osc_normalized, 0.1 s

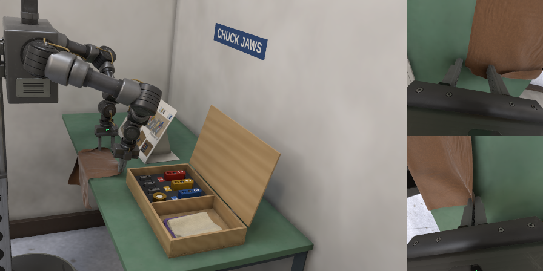R 404 -118 34, -14 18 -97, 99 0 -14, 2. L 401 166 17, 1 0 -100, -100 0 -1, 50. Base. Camera -56 -1774 880, 43 83 -35, 90 -42 12

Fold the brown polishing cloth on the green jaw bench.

[0.000, 0.000, 0.000, 0.000, 0.000, 0.000, 1.00, -0.004, -0.001, -0.007, 0.000, 0.000, 0.000, 0.09, 0.000, 0.000, 0.000]
